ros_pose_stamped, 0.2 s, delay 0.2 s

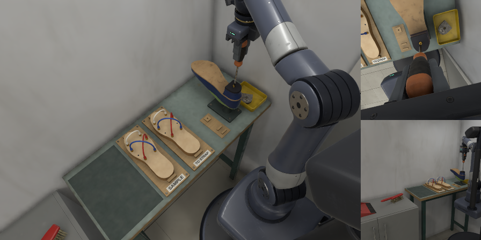R 385 -179 333, 0 0 -100, -1 -100 0, 29. Base. Camera 56 363 884, 43 -35 -83, -70 -71 -7
pose: {position: {x: 0.3845, y: -0.1793, z: 0.3326}, orientation: {x: -1.000, y: 0.005, z: 0.002, w: 0.002}}
gripper: {position: 0.0292}
base: {forward: 0.0000, left: 0.0000, turn_left: 0.000}

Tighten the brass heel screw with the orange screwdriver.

pose: {position: {x: 0.3848, y: -0.1776, z: 0.3353}, orientation: {x: -1.000, y: 0.005, z: 0.003, w: -0.002}}
gripper: {position: 0.0000}
